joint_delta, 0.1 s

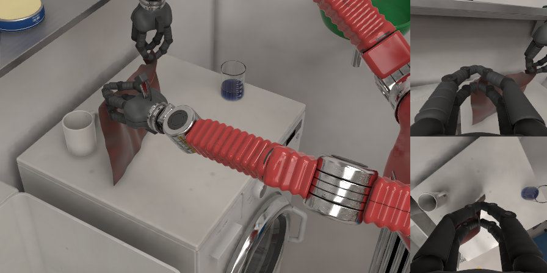R joints -30 136 18 68 -56 80 -15, 553 -563 1096, 4 -17 -98, -97 -23 0, 0, tips 19 -1 147, 18 7 149, -18 7 147, -18 -7 147. L joints 114 -18 -120 49 -114 -3 -28, 670 -351 1140, 49 -85 -20, -87 -50 0, 0, tips 18 2 147, 18 -7 149, -18 -5 147, -18 4 146. Torso joints 386. Camera 745 720 1973, -19 -72 -67, -97 24 1

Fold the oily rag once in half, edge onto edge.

R513487487546488476525501t500531478i500453462m500459468r500542468 L441551623567431590425500t500468477i500547462m500541469r500459468
